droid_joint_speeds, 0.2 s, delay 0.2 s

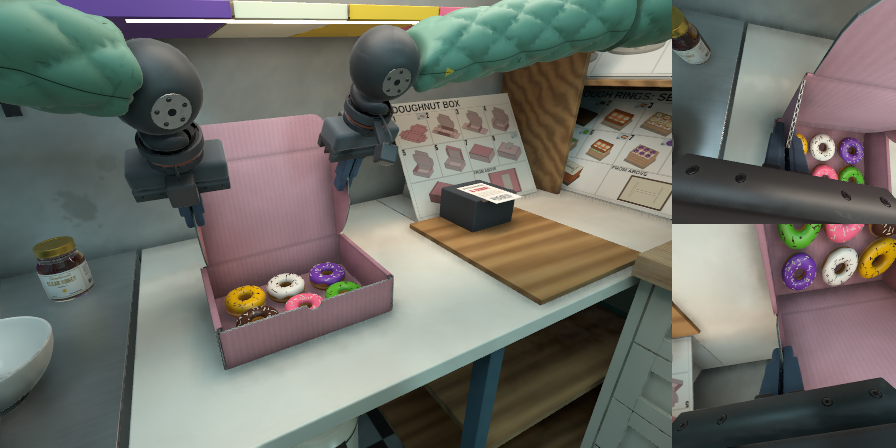R joints 117 45 -108 122 -104 73 80, 735 -142 176, 51 1 -86, 1 100 1, 2. L joints 128 38 -124 119 80 -55 72, 760 101 165, 51 -12 -85, -21 -98 1, 2. Torso joints 564. Base. Camera 246 169 354, 78 -47 -40, -53 -85 -4

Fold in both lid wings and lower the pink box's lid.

[0.00, -0.14, 0.00, -0.06, 0.02, 0.23, 0.46, 1.00, 0.01, -0.15, 0.00, -0.03, -0.01, -0.24, 0.50, 1.00, 0.000, 0.000, 0.000, 0.00]
